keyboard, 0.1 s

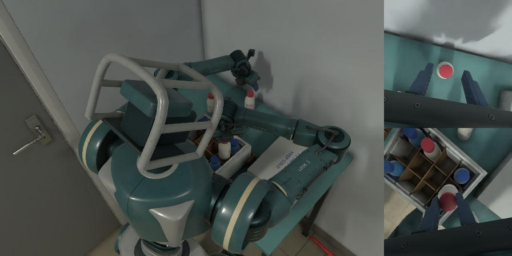R 35 904 702, -3 96 26, 100 0 9, 29. L 168 950 1026, 30 91 29, 69 0 -72, 52. Base. Camera 1883, -7 76 64, 100 9 0

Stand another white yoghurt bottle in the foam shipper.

R> x29 L> f1 x10
